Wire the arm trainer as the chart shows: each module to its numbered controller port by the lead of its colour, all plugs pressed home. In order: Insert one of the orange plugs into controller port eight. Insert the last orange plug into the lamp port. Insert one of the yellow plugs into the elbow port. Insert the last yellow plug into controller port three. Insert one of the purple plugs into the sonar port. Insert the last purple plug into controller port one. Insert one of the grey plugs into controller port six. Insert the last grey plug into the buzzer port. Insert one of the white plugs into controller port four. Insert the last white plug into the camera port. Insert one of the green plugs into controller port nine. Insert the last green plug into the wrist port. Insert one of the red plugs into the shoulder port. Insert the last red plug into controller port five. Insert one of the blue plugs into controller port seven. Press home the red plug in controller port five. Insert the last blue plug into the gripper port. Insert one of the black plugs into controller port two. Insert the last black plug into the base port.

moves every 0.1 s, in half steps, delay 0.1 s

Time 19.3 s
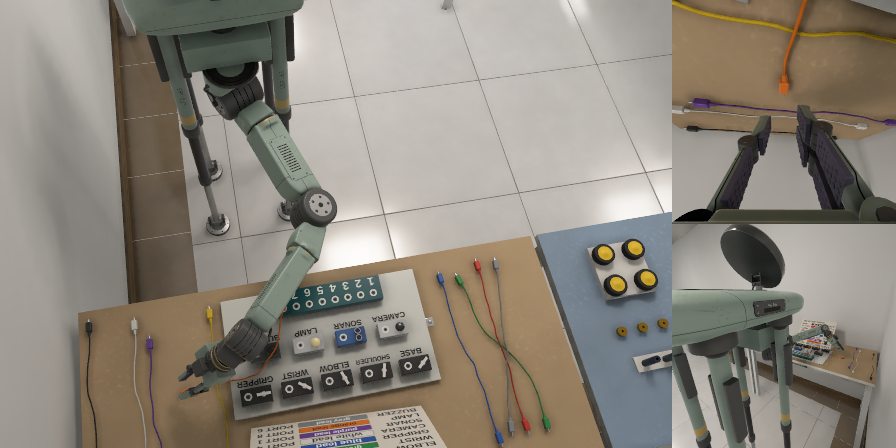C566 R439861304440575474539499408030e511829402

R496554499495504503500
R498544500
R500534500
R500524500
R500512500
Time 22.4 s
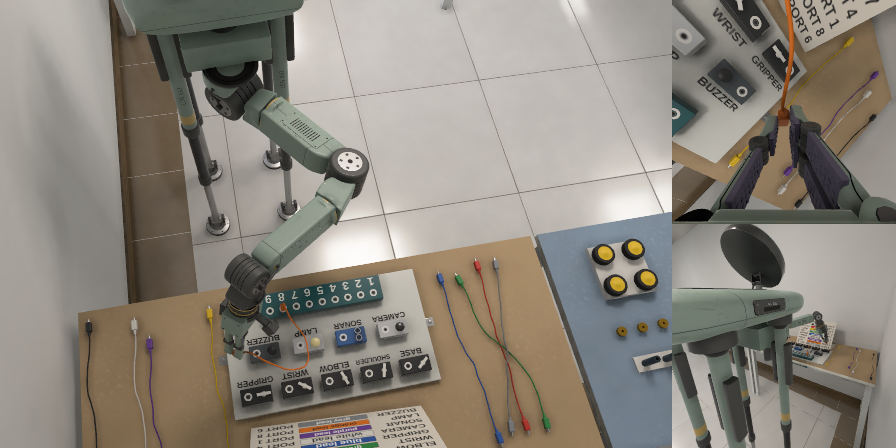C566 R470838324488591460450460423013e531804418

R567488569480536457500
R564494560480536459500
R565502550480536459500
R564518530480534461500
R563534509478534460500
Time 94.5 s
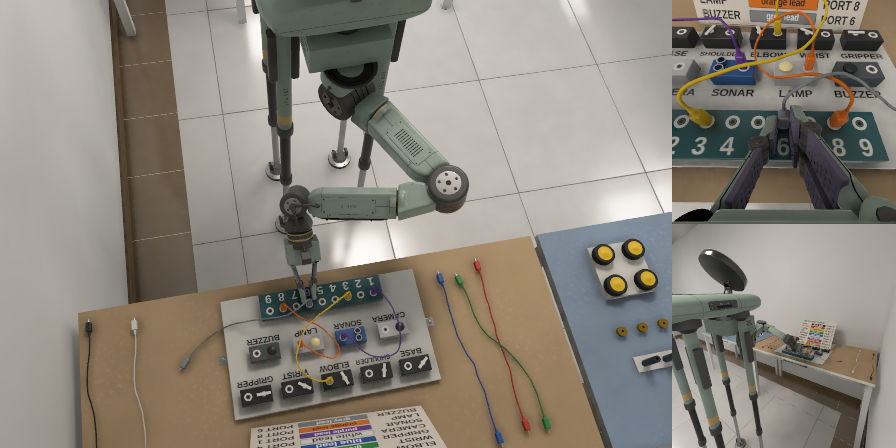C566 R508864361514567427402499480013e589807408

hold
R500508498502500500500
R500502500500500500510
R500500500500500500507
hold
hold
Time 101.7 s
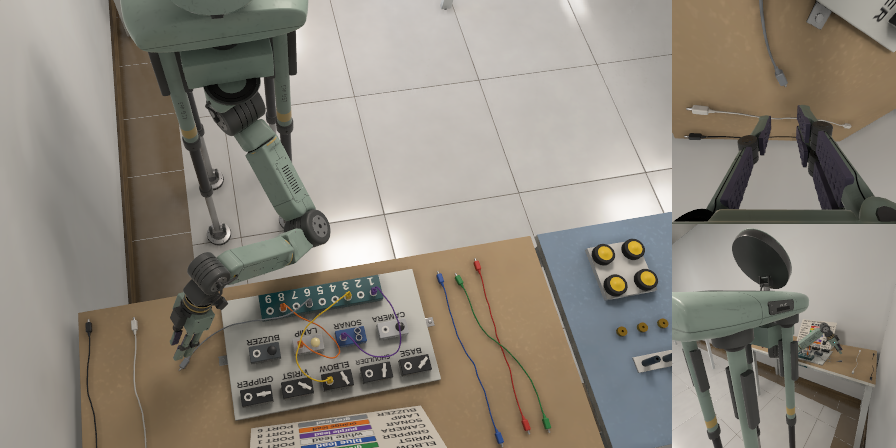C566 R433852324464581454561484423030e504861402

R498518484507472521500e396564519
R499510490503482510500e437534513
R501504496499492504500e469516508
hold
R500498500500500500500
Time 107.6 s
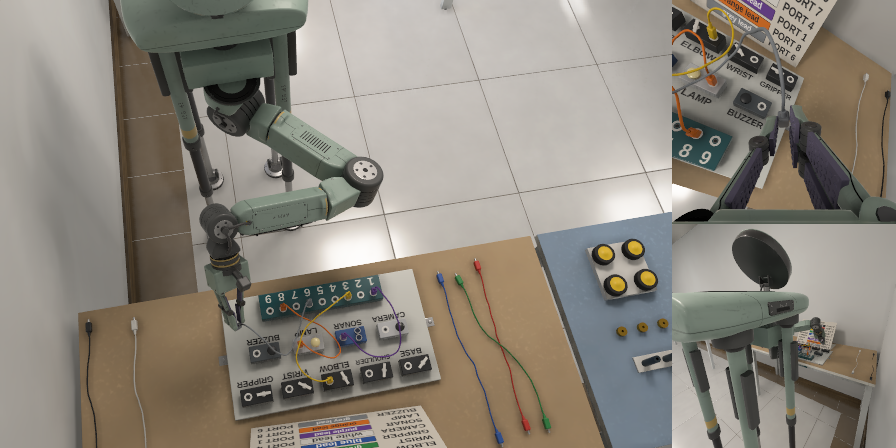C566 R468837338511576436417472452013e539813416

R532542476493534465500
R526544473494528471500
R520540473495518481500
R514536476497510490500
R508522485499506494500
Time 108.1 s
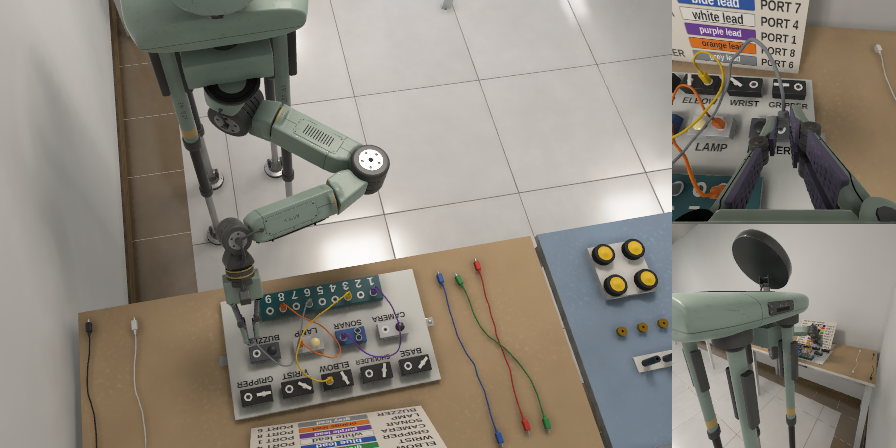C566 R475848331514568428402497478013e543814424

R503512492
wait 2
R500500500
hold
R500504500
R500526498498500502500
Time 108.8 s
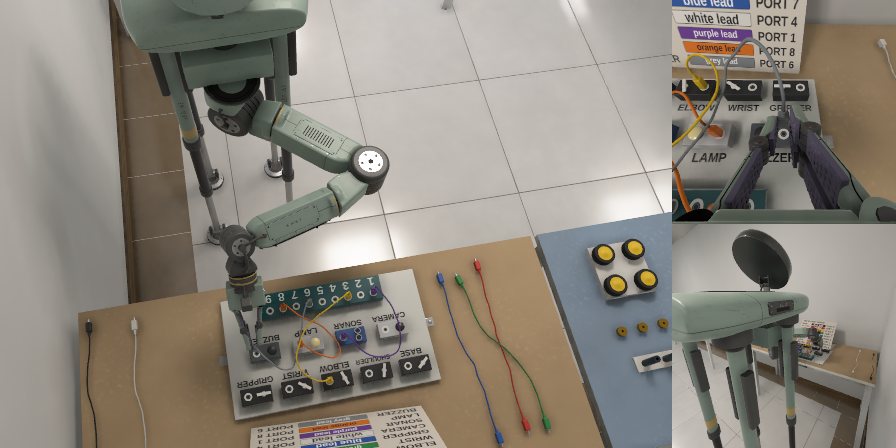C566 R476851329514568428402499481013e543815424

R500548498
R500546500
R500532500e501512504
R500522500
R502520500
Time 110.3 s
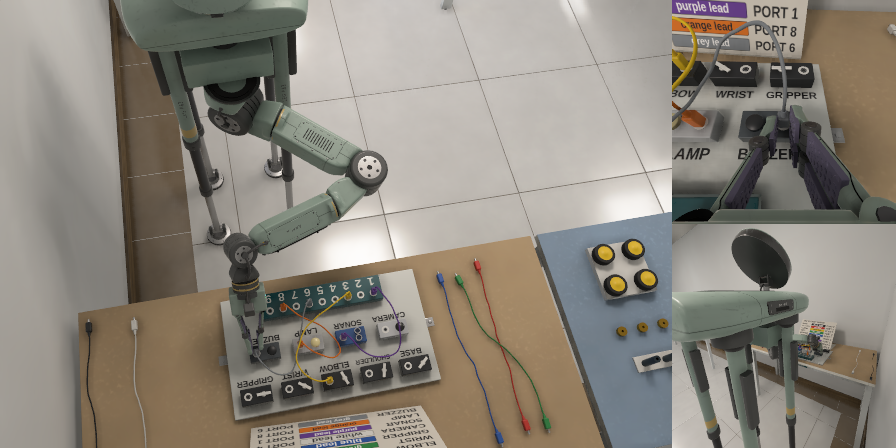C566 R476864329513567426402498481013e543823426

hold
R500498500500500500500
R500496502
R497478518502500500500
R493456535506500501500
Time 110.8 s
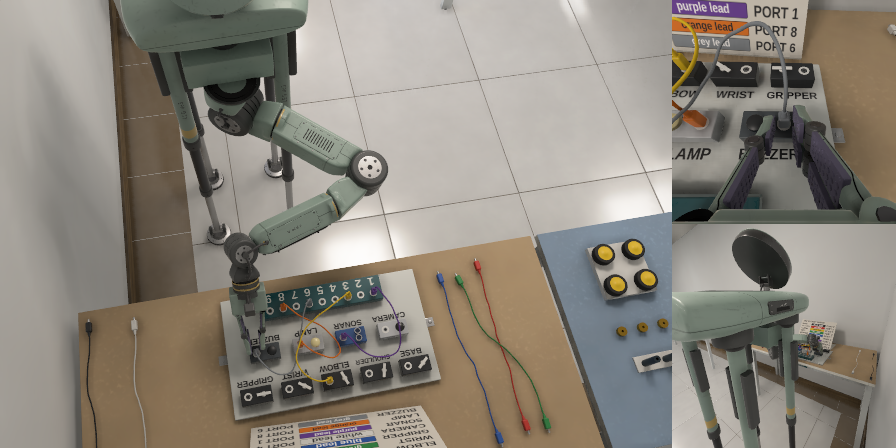C566 R477863329512567427402498481020e543822426

R485438548512500502500e506452501
R478426551518500503500e499438490
R465422545528500504500
R451430533535500507500
R431448518545500509500
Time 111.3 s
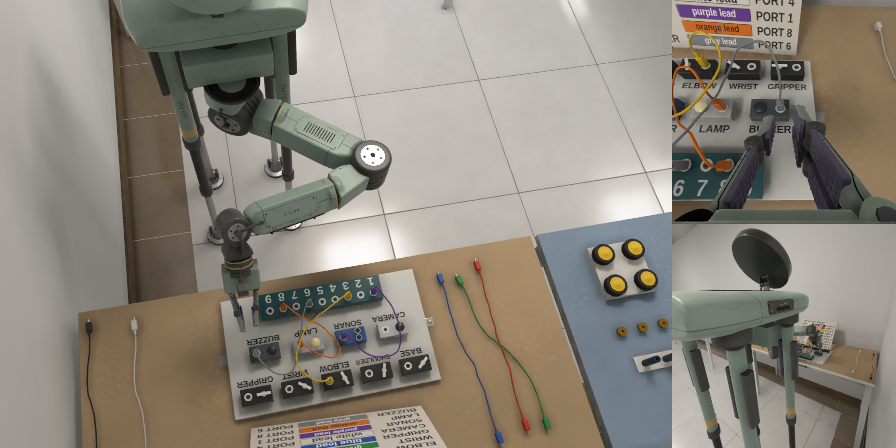C566 R472847341511576436402498481020e543810424

R410466507551502509500
R393486499555502510500
R385502495555502508510
R384512493553500508500e392466406
R382512491551500509500e387472417
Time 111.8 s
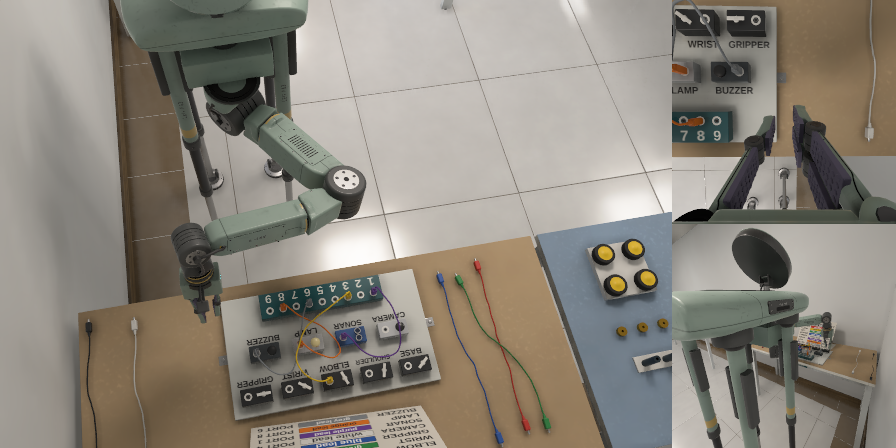C566 R448840343503597477402499481022e524800398

R382512491553500510500e381480426
R382516493555502510500e374498433
R390526492553500510500e373512443
R400540492551500511500e377526454
R417554490549500511500e382540465
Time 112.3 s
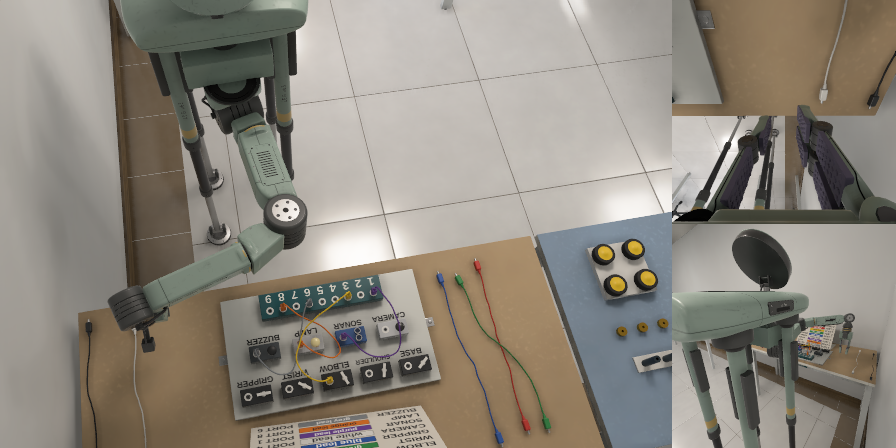C566 R417844341495596526402500482030e491796379

R432564492545500509500e386546475
R448564494537500507500e401546486
R464552495527500506500e418546492
R484534496516500502500
R494516497506500501500
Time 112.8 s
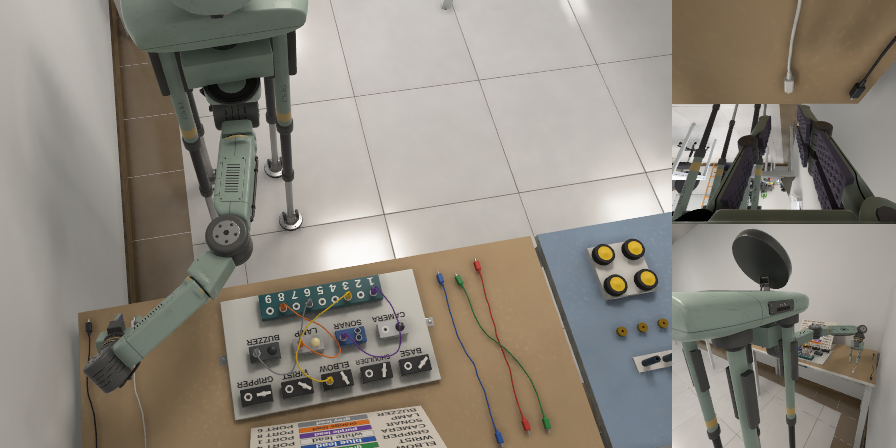C566 R400859339489579561402500482030e462808373

hold
R500500500
hold
hold
R500520500504498503500
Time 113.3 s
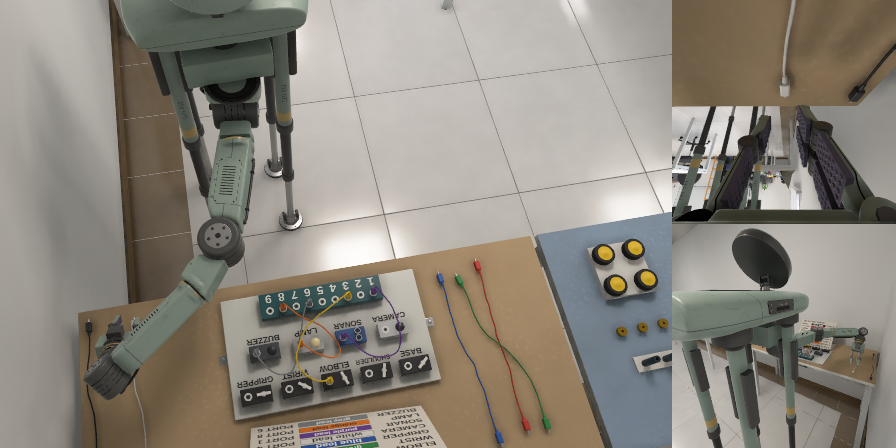C566 R399861339489577563402500482030e460810373

R500540502507498505500
R500552502507498505500
R500550502505500505500
R500540502
R500528500500500500500
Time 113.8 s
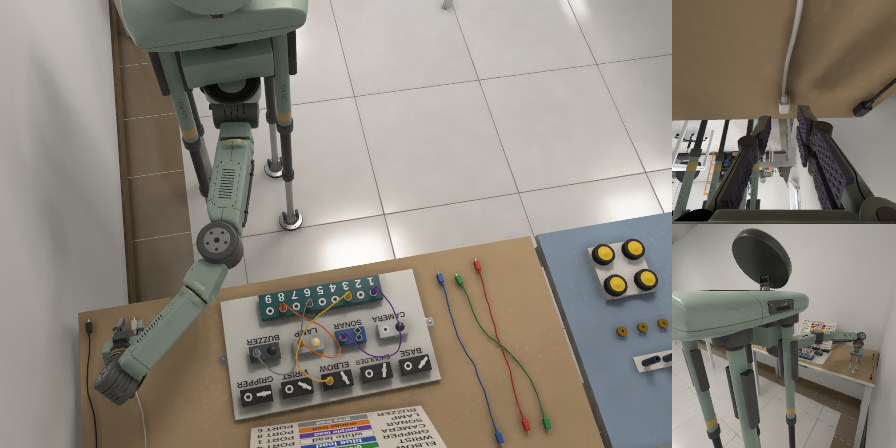C566 R399870339485573567402497481030e458816374

R500514498
hold
hold
R500502500500500500470
hold
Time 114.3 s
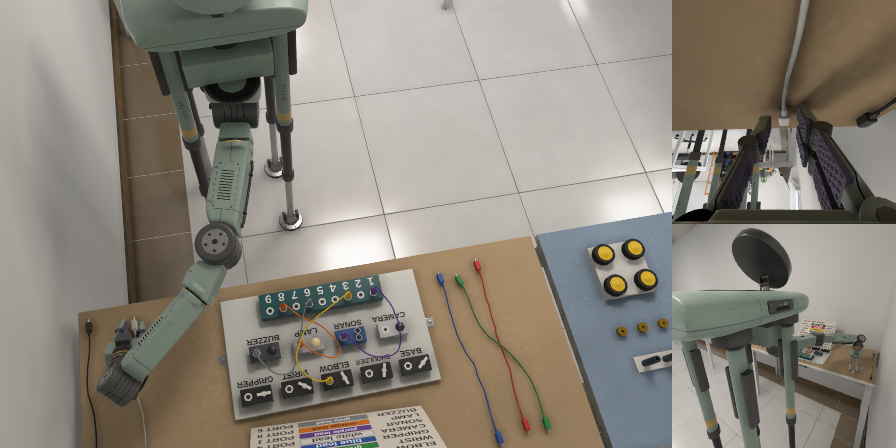C566 R399874339485573567402497481030e457818374

hold
hold
hold
R502502500
hold
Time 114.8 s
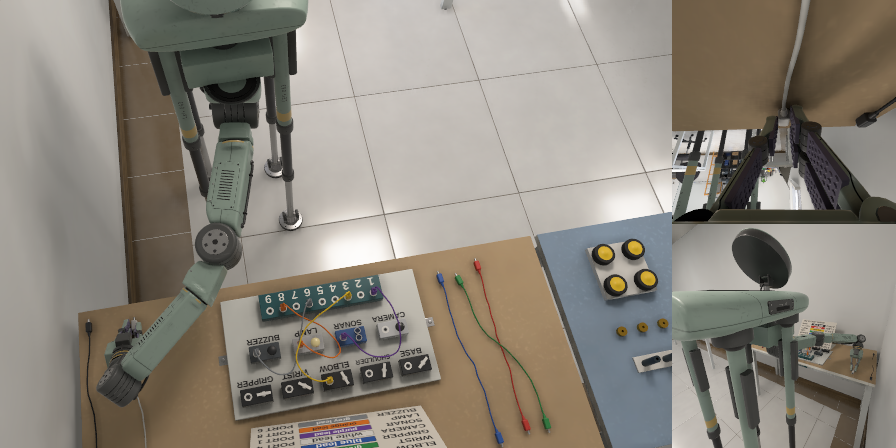C566 R399874339485573567402497481014e457818374

hold
hold
hold
R502478500494496497500
R504454499486492498500
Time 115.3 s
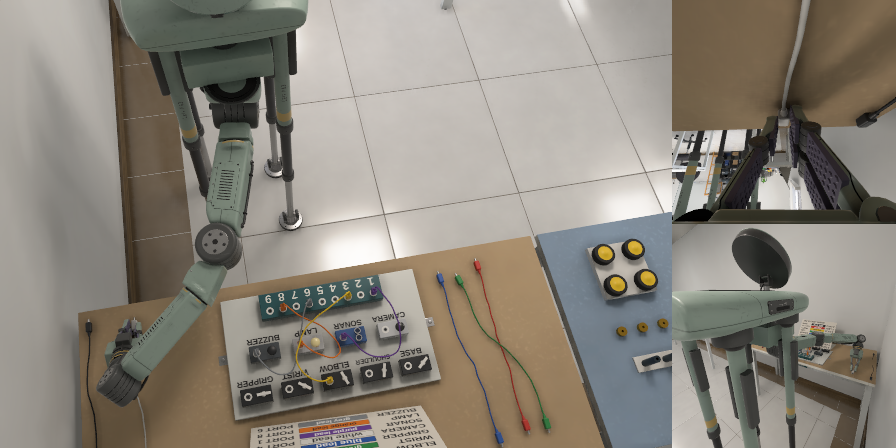C566 R399874339485573567402497481013e457818374

R504434499474486498500
R506430501466480497500
R508426501458474498500
R510426501452470497500
R510428501448468496500
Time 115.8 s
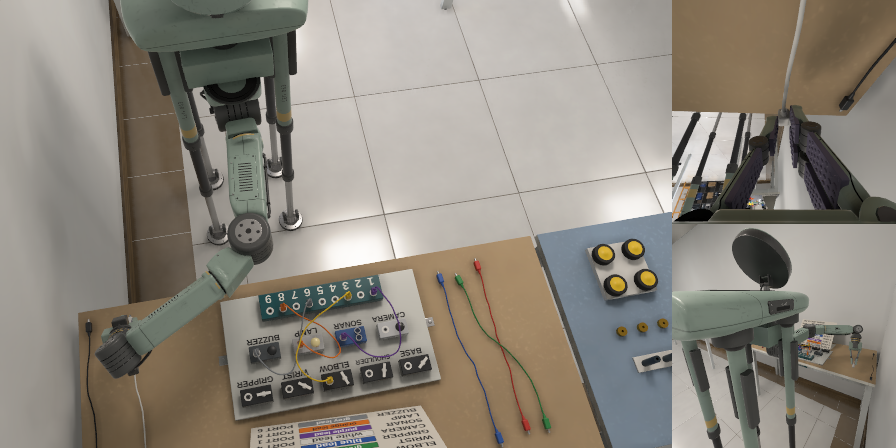C566 R401858339480588543405493468013e479804375

R510428501448468496500
R512428502450470497500
R512428500450472497500
R510430499450472497500e535438539
R510430501450470495500e527476524
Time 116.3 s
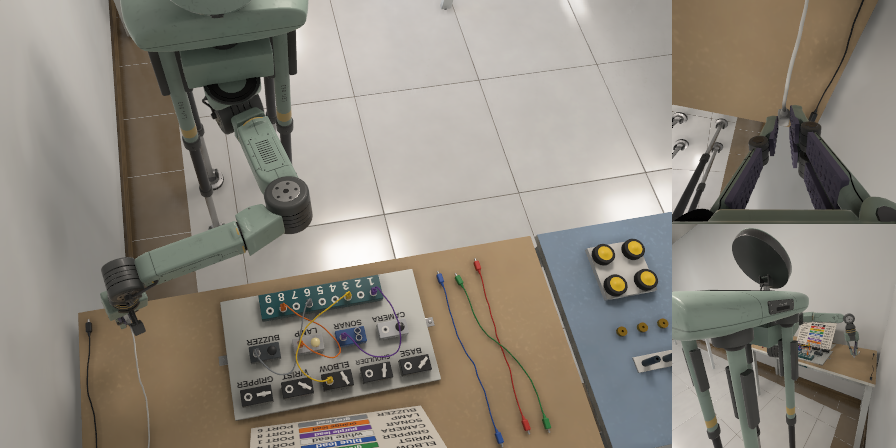C566 R404839339478597491417476450013e498780386

R512428500448468494500e517498511
R513426496448468494500e504506499
R513426492448468494500e491508491
R512428488448468494500e480502487
R512432484448470494500e471492490
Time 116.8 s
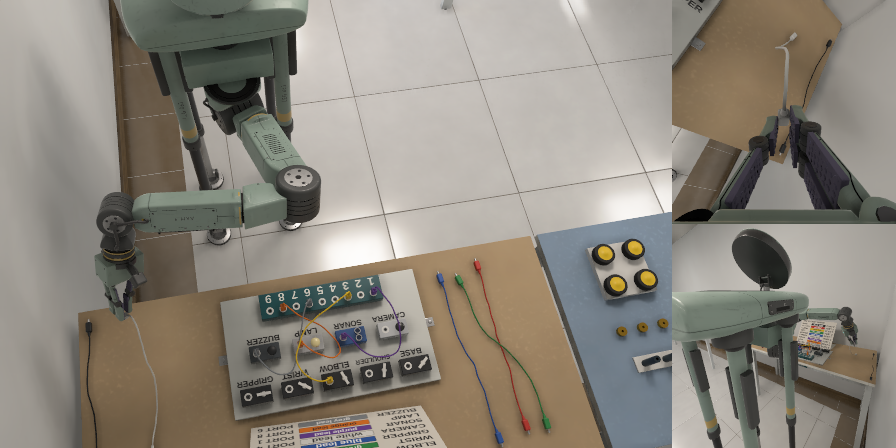C566 R407819339491582443431454445013e501778389

R513434482450472495500e466472497
R512446484458476494500e467466501
R509456483468480495500e471484494
R504468474482488497500e480514485
R503480468
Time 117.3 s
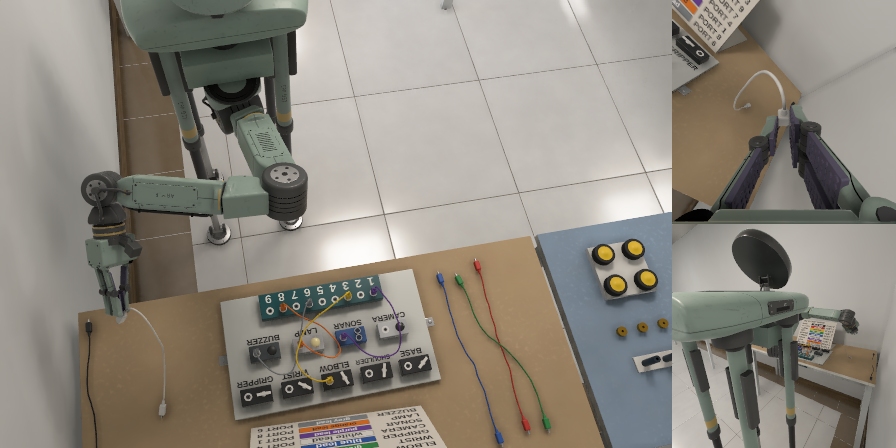C566 R410804335510552415441435452013e494773387

R501490476
hold
hold
hold
hold
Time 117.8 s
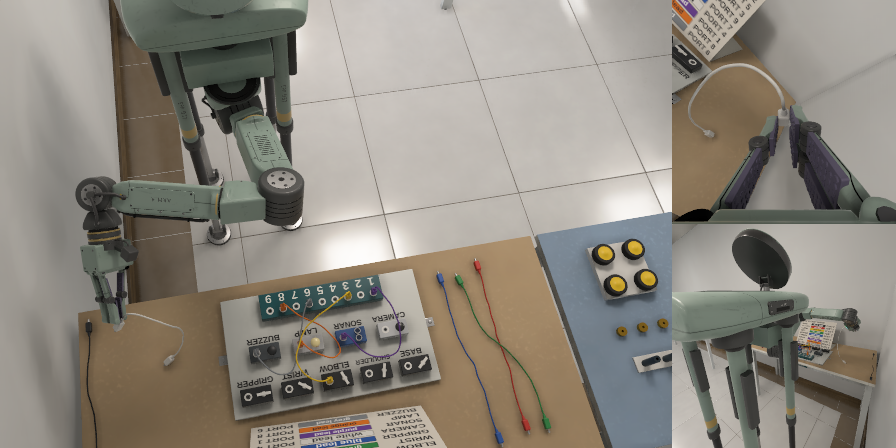C566 R410801330512550414441434453013e493775386

hold
R499490476
R499478449
R499468439
R498460445498500502500
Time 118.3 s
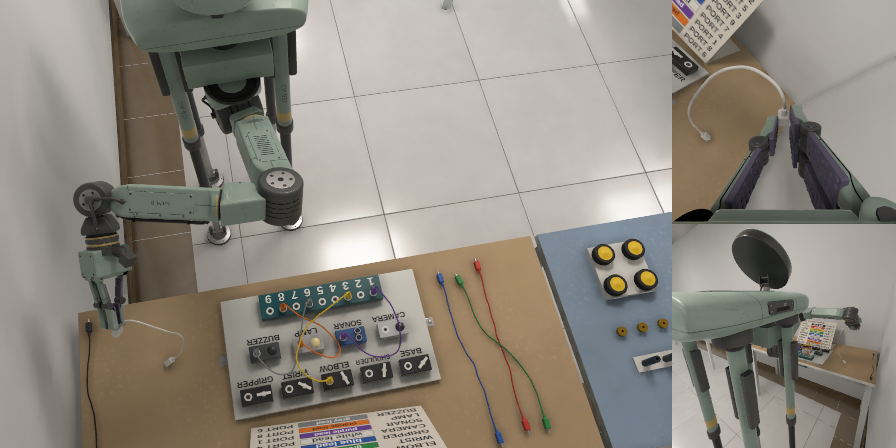C566 R410799325512551415442434452013e492775386

R498448457
R504438472
R522428491e506498503
R541420510e523500509
R565424524e547490525
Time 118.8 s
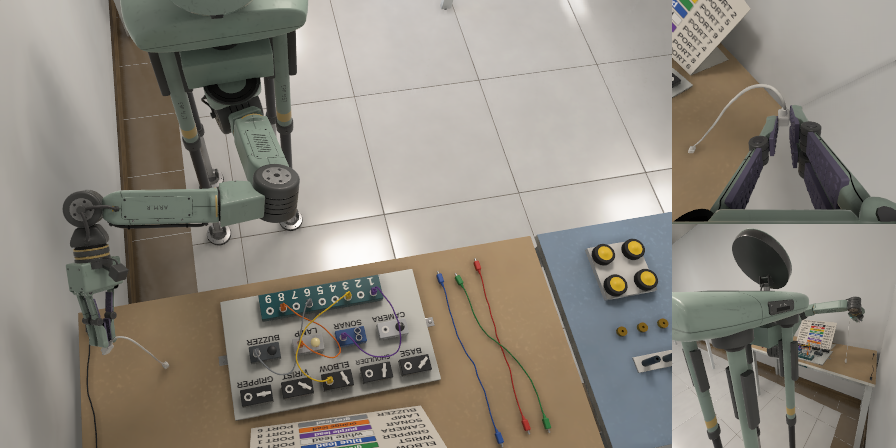C566 R412784316512550414442434453013e491773386

R586424535
R599428541
R607430546
R610434546
R613440545
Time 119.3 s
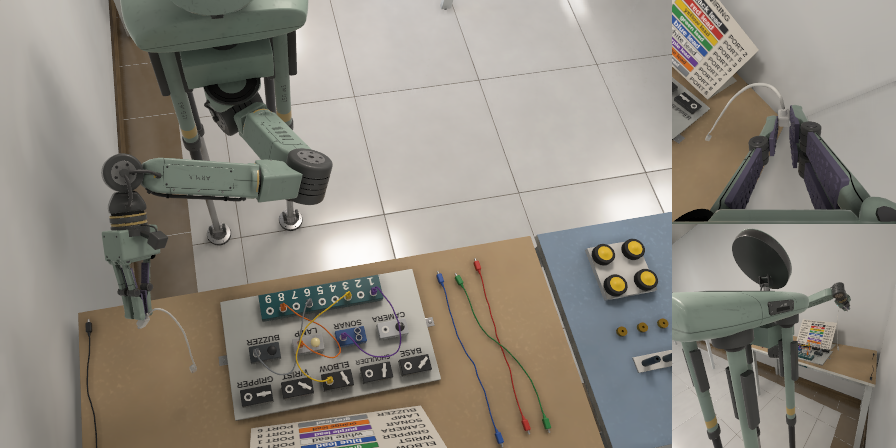C566 R434764325511550414442433454013e508770397

R617450541e575502568
R622462540
R625472540
R630482539
R634488538
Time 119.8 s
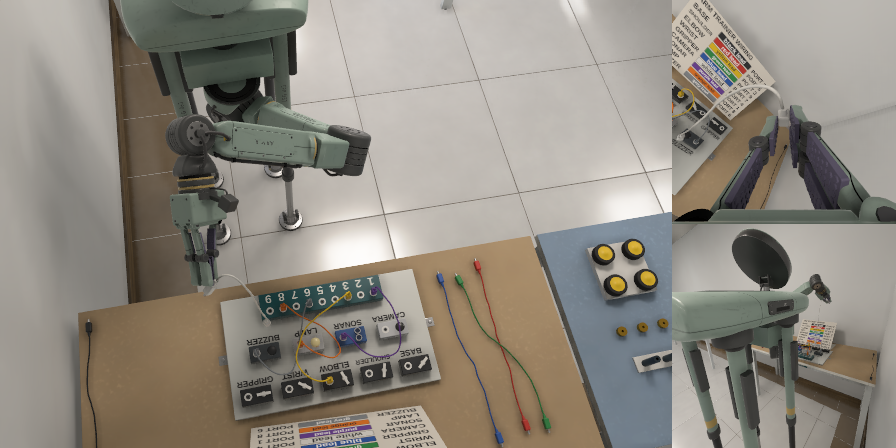C566 R466752336512550414442433454013e528773414

R634490536
R634490536e552540576
R637492534e546542575
R633498529e535546562
R632504525e529550553
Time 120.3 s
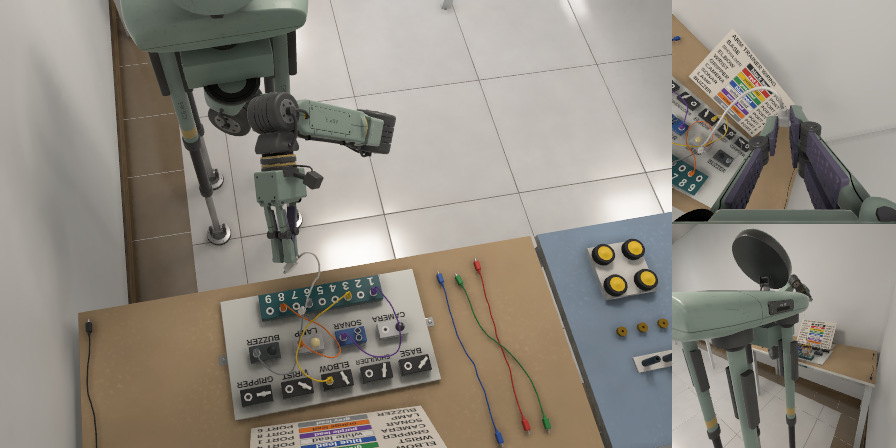C566 R502748346512550414442433453013e544785434

R634510522e524550546
R633514517
R635516516
R635516516
R633518515
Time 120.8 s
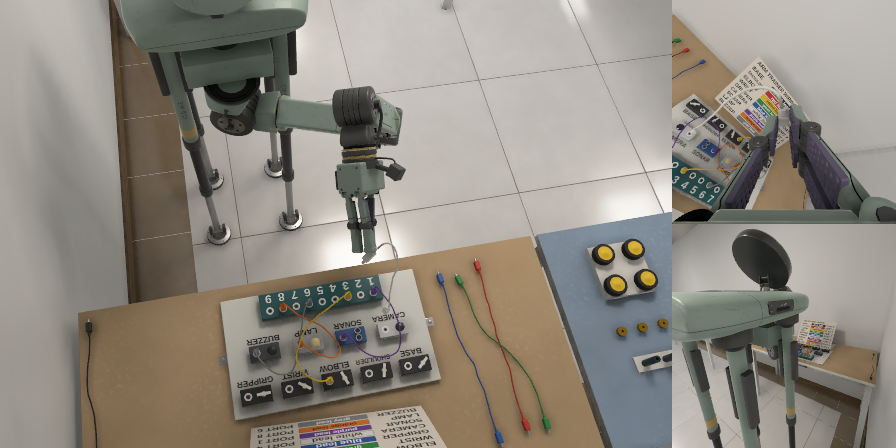C566 R538751352511550414442433453013e550798446

R633522513
R632530509e504522513
R625538504e503524508
R619550499e501528504
R616560497
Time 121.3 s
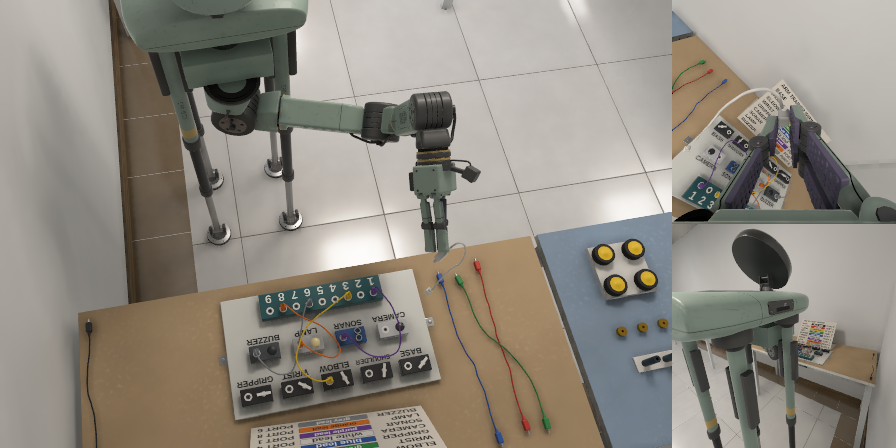C566 R572758355511550414442433453013e551805452

R612568492
R605566489
R594572490500498498500
R580578491
R551584493500500498500
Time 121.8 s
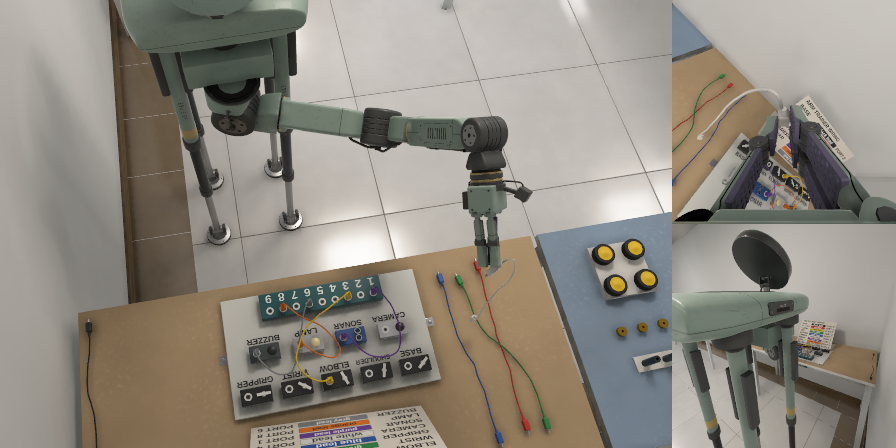C566 R601775353511550414442433453013e551810451

R516586498501502496500
R477586505503504490500
R443580514506508487500e489588531
R416574520511514483500
R401566526511516481500
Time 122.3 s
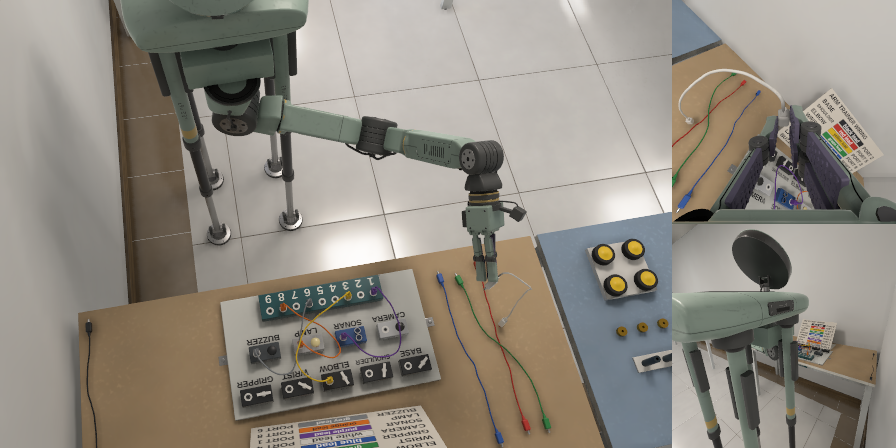C566 R603798354513551415436438454013e550828456

R395562529513518480500
R393560529513518480500
R393560529513518480500
R393562529513520480500
R393560529513520480500
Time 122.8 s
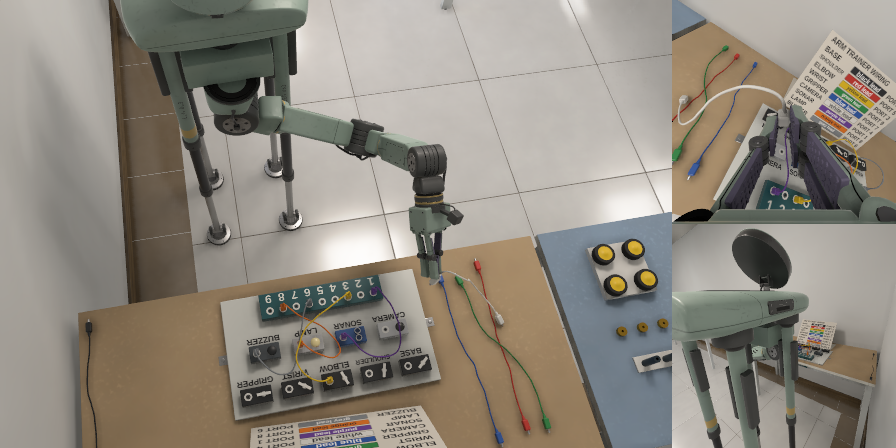C566 R576815362512557419420457458013e544847467

R393560529513518478500
R393562529513518478500
R393562527513518478500
R394566519515518478500
R400566508515518480500
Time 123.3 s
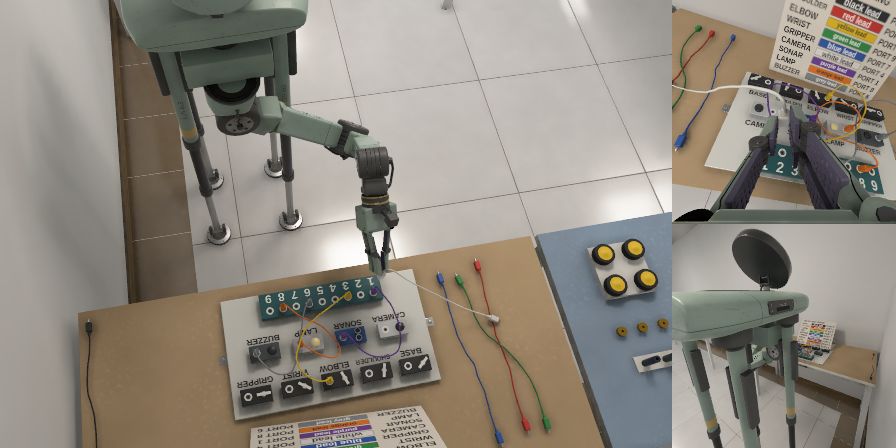C566 R548831369512563423407479469013e535862474

R412568493513516482500
R428568481511512483500
R451560473506510489500
R473544474503506494500
R488526482
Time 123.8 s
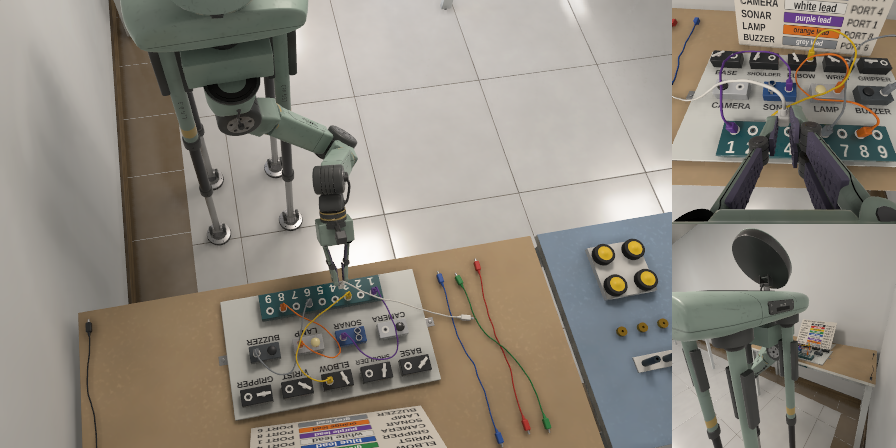C566 R527848367514567427402497479013e527871474

R493512491502502498500
hold
R500502500500500500500
hold
hold
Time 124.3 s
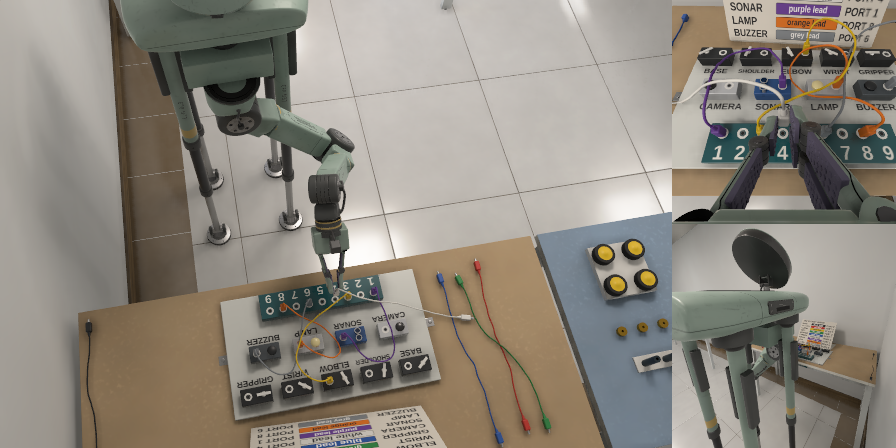C566 R525852364513568428402499481013e526873473

hold
R500524500498500502500
R502546502497500504500
R500546502
R500534500e467528505
